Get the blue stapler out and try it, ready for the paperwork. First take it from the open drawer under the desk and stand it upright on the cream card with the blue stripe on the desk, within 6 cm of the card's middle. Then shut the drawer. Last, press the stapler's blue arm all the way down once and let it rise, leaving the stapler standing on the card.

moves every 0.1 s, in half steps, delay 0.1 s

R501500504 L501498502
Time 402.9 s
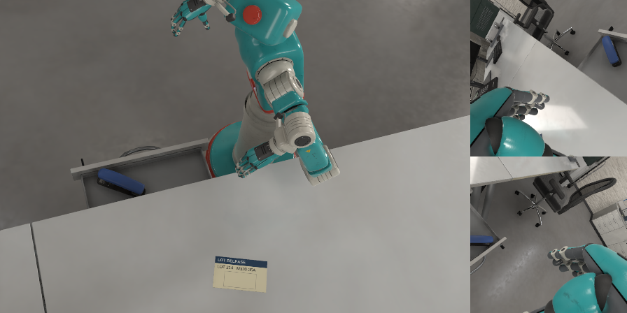C562 R501739456500600500406500467063t510492581i514569582m503570583r492570580l481569568e509734505 L543772387500600500594500533063t510508581i514431582m503430583r492430580l481431568e586781395

hold
L501500502500498500500
L497502503502496499500
L494506502504496501500
Re498502494 L490508501504494501500e493506498
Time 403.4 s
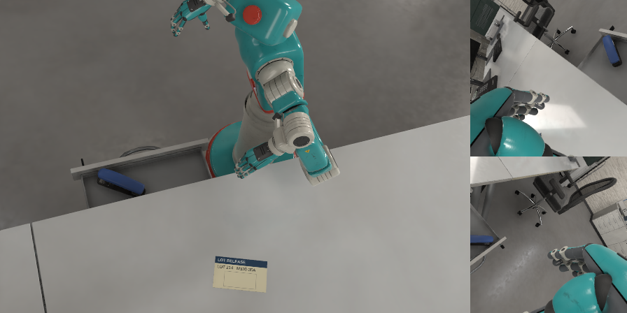C562 R501739456500600500406500467063t510492581i514569582m503570583r492570580l481569568e509734505 L542773387500600502594499535063t510508581i514431582m503430583r492430580l481431568e586781395

L487510499504492501500
L484512500504490501500e487506497
L480514502506488500500
L476516503508488500500e484508496
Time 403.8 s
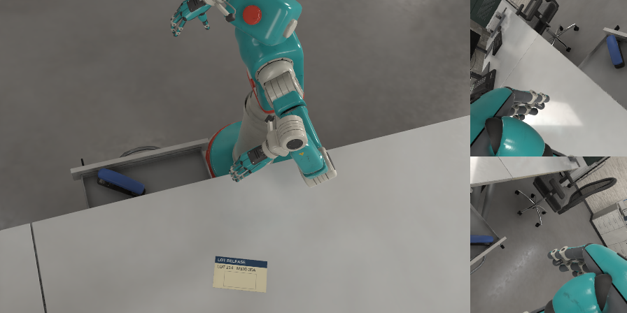C562 R501740456500600500406500467063t510492581i514569582m503570583r492570580l481569568e509734504 L538775387500600506591498542063t510508581i514431582m503430583r492430580l481431568e584783395

L474518503508488500500
L470518504506486500500e482508495
L466518505506486500500e477508494
L465516508504486501500e476508494
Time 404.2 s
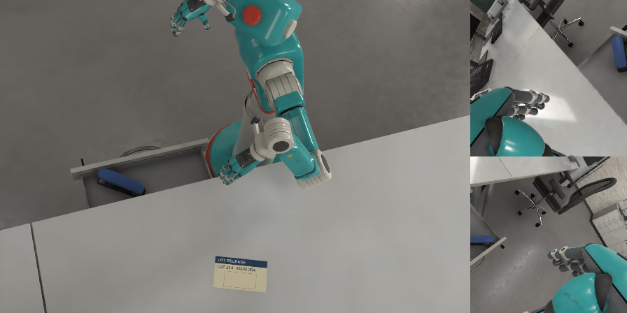C562 R501739456500600500406500467063t510492581i514569582m503570583r492570580l481569568e509735504 L531780387499599511586495551063t510508581i514431582m503430583r492430580l481431568e580785394

L463516510504486501500e477506494
L462518513502488501500e477504494
L460516513502488501500e477500494
L461514515501488502500e476498496
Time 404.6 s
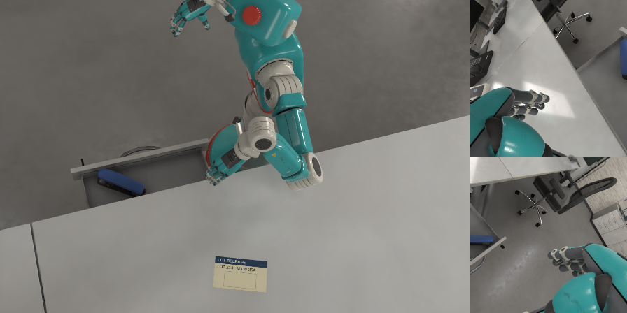C562 R501739456500600500406500467063t510492581i514569582m503570583r492570580l481569568e509735504 L523783389497599514581494559063t510508581i514431582m503430583r492430580l481431568e575786392

L463512517499488502500e476496496
L463512517497488503500e476496496
L465510516497488503500
L468508517497490503500
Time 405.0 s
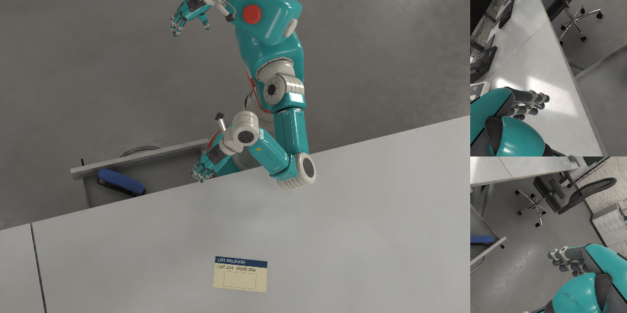C562 R501739456500600500406500467063t510492581i514569582m503570583r492570580l481569568e509734505 L514786392494599512575497566063t510508581i514431582m503430583r492430580l481431568e571784392

L471508516495490504500e476494496
L473506516493492504500e479492498
L479504512493492504500e483490499
L481504514493492504500e485488498
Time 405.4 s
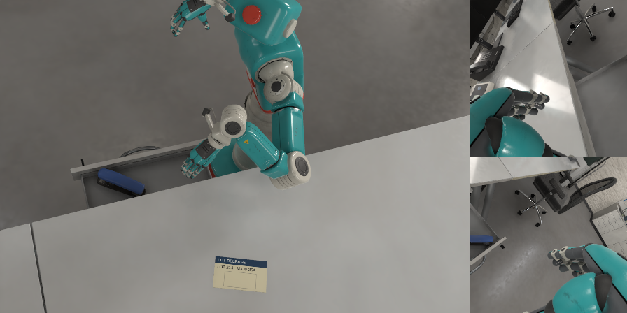C562 R501739456500600500406500467063t510492581i514569582m503570583r492570580l481569568e509734505 L508787395491599507571502571063t510508581i514431582m503430583r492430580l481431568e567782391

L482504511493492504500e485490498
L486502508495494504500e487492499
L490502507495494504500e490492501
L491502507494494502500
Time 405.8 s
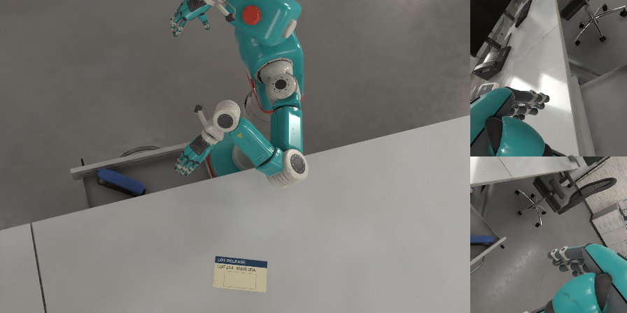C562 R501739456500600500406500467063t510492581i514569582m503570583r492570580l481569568e509734505 L505788396488599502567507574063t510508581i514431582m503430583r492430580l481431568e565780391

L493500506496496501500e491494498
L497500505497498503500
L499498504
hold
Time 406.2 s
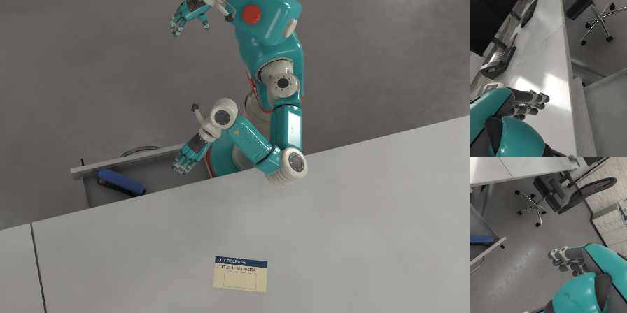C562 R501739456500600500406500467063t510492581i514569582m503570583r492570580l481569568e509734504 L504789397487599499565510575063t510508581i514431582m503430583r492430580l481431568e564779391

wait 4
L503498503
hold
hold
L497500505500498500500
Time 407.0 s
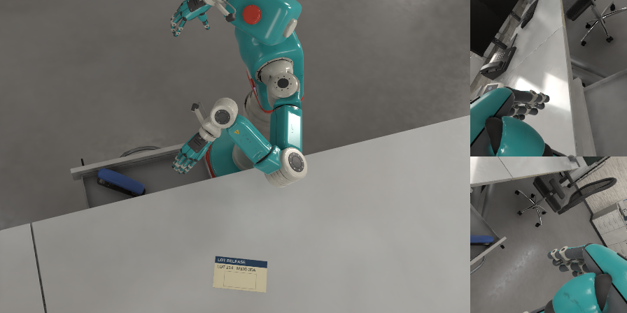C562 R501739456500600500406500467063t510492581i514569582m503570583r492570580l481569568e509734504 L504788397487599499565510575063t510508581i514431582m503430583r492430580l481431568e564779391

L475514515501492498500
L451528524501486498500
L433540527501482498500
L426544525499480496500e415518522
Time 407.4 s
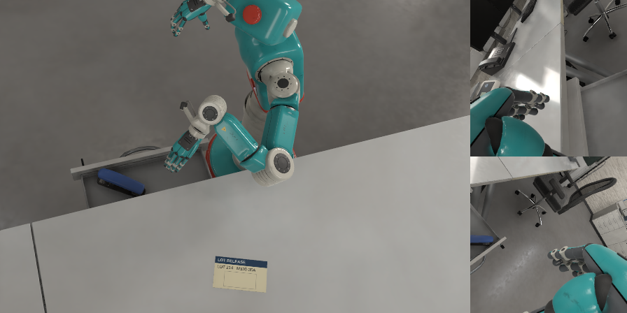C562 R501740456500600500406500467063t510492581i514569582m503570583r492570580l481569568e509734504 L494794401489599499558507581063t510508581i514431582m503430583r492430580l481431568e552782392

L426548525497480497500
L426550525495478497500
L427552529493478498500
L426554531491478498500
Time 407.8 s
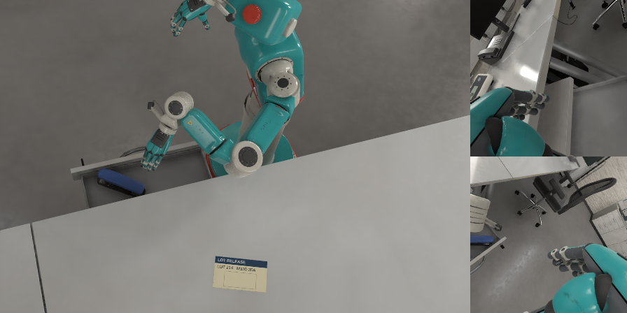C562 R501740456500600500406500467063t510492581i514569582m503570583r492570580l481569568e509734505 L478805406492600495545508589063t510508581i514431582m503430583r492430580l481431568e535786400

L427556529489480499500
L430554526489480499500
L438546524490482501500
L449536519490486501500
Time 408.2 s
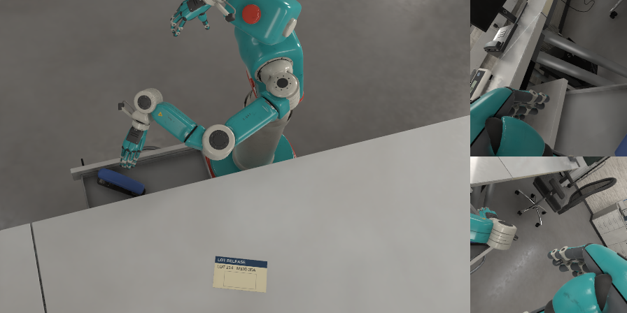C562 R501740456500600500406500467063t510492581i514569582m503570583r492570580l481569568e509734504 L463817411495599486531515594063t510508581i514431582m503430583r492430580l481431568e521790414

L470520511
L491506505498498501500
L502498501
hold
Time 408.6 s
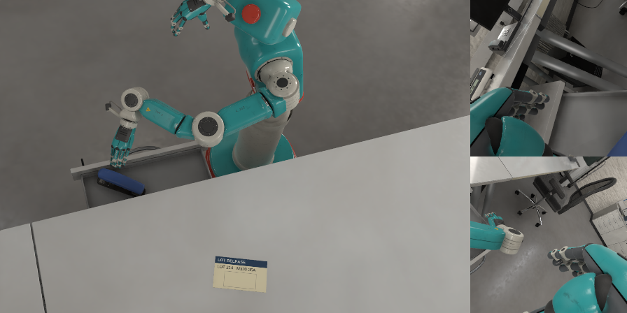C562 R501739456500600500406500467063t510492581i514569582m503570583r492570580l481569568e509734504 L459819412495598483528517594063t510508581i514431582m503430583r492430580l481431568e517790419

R502500501 L504500501
R501510502e497514497 L503510503e497520505
R500526500e495528497 L503526503e496550507
R498540501e491540498 L502542501e494572510
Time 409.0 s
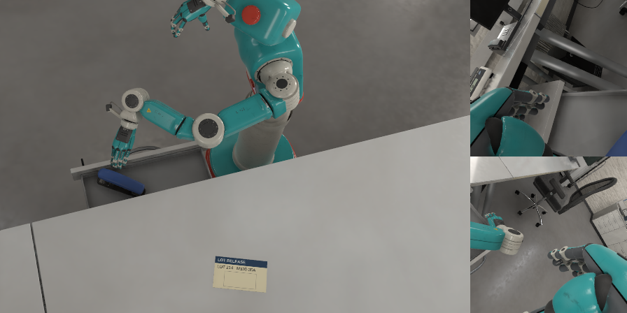C562 R500743455500600500406500466063t510492581i514569582m503570583r492570580l481569568e509737504 L459824412495599483528517594063t510508581i514431582m503430583r492430580l481431568e517795420

R499550502e486546502 L502552499e497578511
R501552502e486548502 L502552501e495576512
R502546501e489546499 L503546503e494568510
R505542503e491544498 L504542501500500500500e494564510
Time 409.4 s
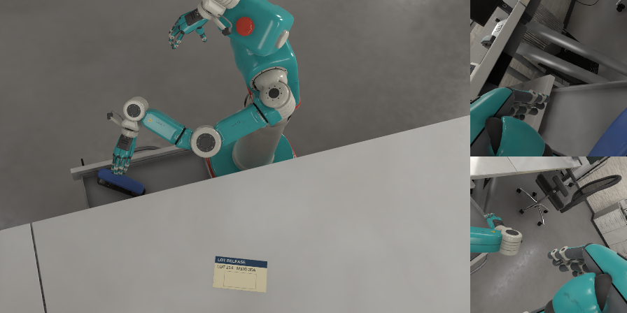C562 R500753455500600500406500467063t510492581i514569582m503570583r492570580l481569568e507746505 L459834412495599484528517594063t510508581i514431582m503430583r492430580l481431568e517811421

R505540503e494542500 L504538501e495562512
R503536503e496540499 L502534501e494562514
R505526503e501538496 L502522501e492558515
Le492538517
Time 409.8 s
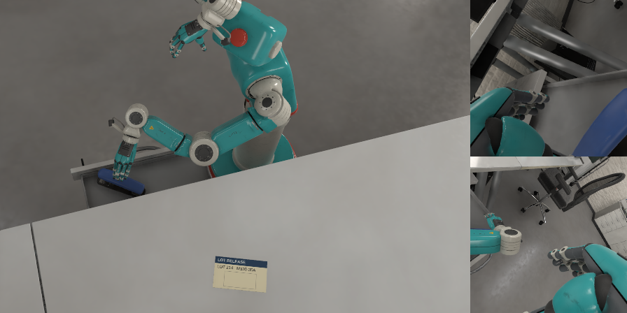C562 R500761456500600500406500467063t510492581i514569582m503570583r492570580l481569568e507754505 L459841412495599484528517594063t510508581i514431582m503430583r492430580l481431568e516825423

R505500503
hold
L504500501
hold
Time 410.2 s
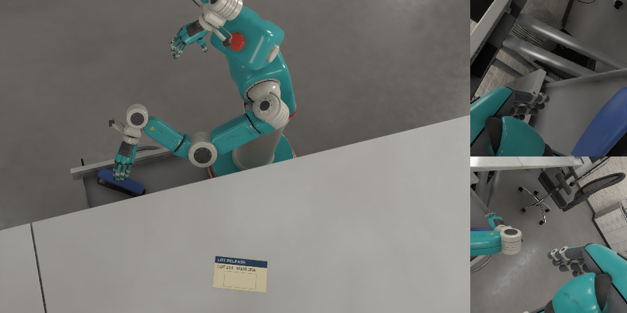C562 R501761456500600500406500467063t510492581i514569582m503570583r492570580l481569568e507754504 L459841412495599484528517594063t510508581i514431582m503430583r492430580l481431568e516827424

L502506499
L499536498
L496566495498498501500
L498578492
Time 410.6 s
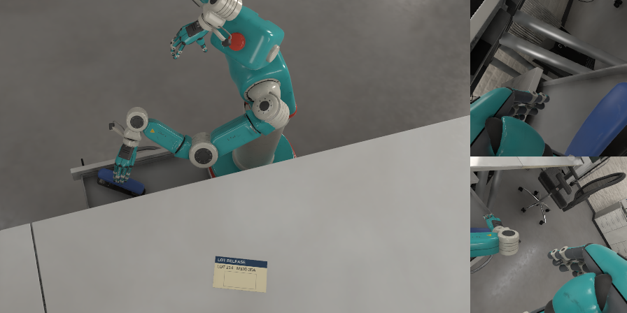C562 R501761456500600500406500467063t510492581i514569582m503570583r492570580l481569568e507754504 L458848411495598483528518594063t510508581i514431582m503430583r492430580l481431568e517829425

L500574494
L501560496
L503542495
L503522497
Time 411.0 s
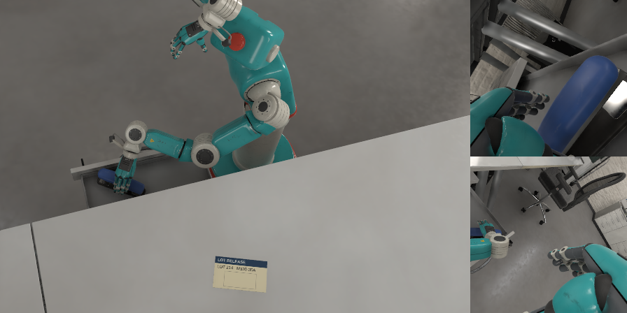C562 R501761456500600500406500467063t510492581i514569582m503570583r492570580l481569568e507754504 L458862410495598483527518595063t510508581i514431582m503430583r492430580l481431568e519833427

hold
hold
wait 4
L504496499
hold
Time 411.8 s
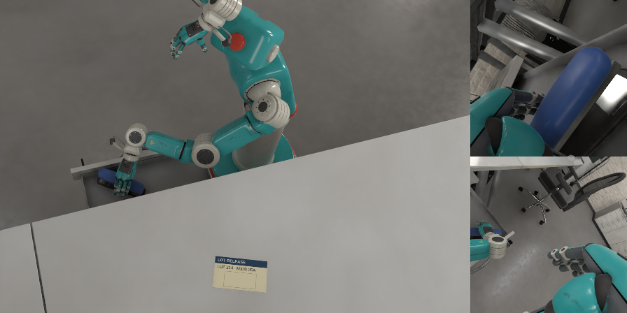C562 R501761456500600500406500467063t510492581i514569582m503570583r492570580l481569568e507755504 L458863410495598483527518594063t510508581i514431582m503430583r492430580l481431568e519833427

L502498501
hold
Lt500495501i500504501m500505500r500505500l500503502
Li500505501
Lt500494500i500506500m500505500r500505500l500504502
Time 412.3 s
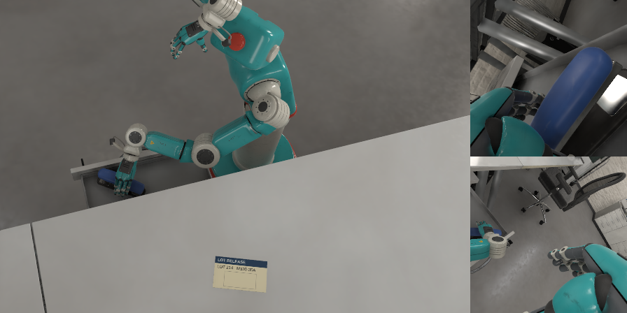C562 R501761456500600500406500467063t510492581i514569582m503570583r492570580l481569568e507755504 L458863410495598483527518595060t510504582i514434583m503434583r492434580l481434569e519833427

Lt500495500i500504500m500505500r500505500l500504502
Lt500496500i500504500m500505500r500505500
Lt500495500i500505500m500505500r500505500l500503501
Lt500495500m500505500r500505500l501504501
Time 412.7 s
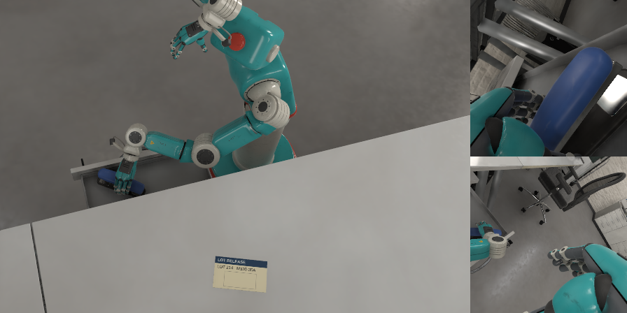C562 R501761456500600500406500467063t510492581i514569582m503570583r492570580l481569568e507755504 L458863410495598483527518595049t510498582i514440583m503440583r492439580l481438571e519833427

Lt500495500i500504500m500505500r500505500
Lt500495500i500504500m500505500r500505500l500508501
Lt500496500i500504500m500505500r500505500
Lt500496500i500504500m500505500r500505500l500506500
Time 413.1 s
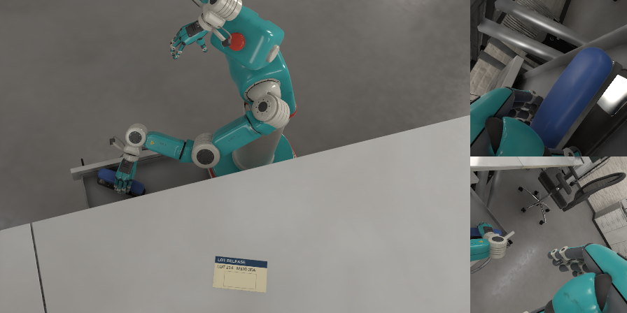C562 R501761456500600500406500467063t510492581i514569582m503570583r492570580l481569568e507755504 L458863410495598483527518595037t510492582i514445583m503446583r492446580l482446572e519833427

Lt500496500i500505500m500505500r500505500l500505500
Lt500496500i500505500m500505500r500505500l500505500
Lt500496500i500505500m500505500r500505500l500501500
Lt500496500i500506500m500505500r500505500
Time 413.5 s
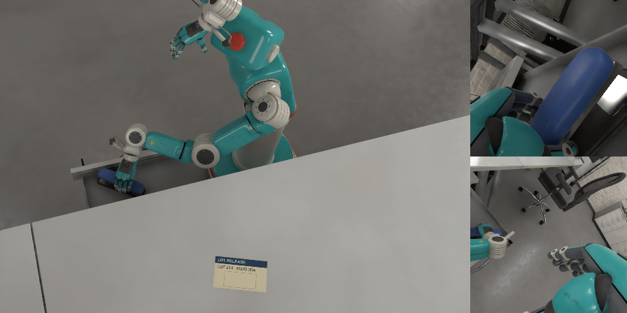C562 R501761456500600500406500467063t510492581i514569582m503570583r492570580l481569568e507755504 L458863409495598483527518594027t510488582i514451583m503452583r492451580l482450572e519833427

Lt500498500i500506500m500505500r500501500l500499500
L504494501t500501500i500506500m500505500
L504476501i500501500m500505500
L504454499
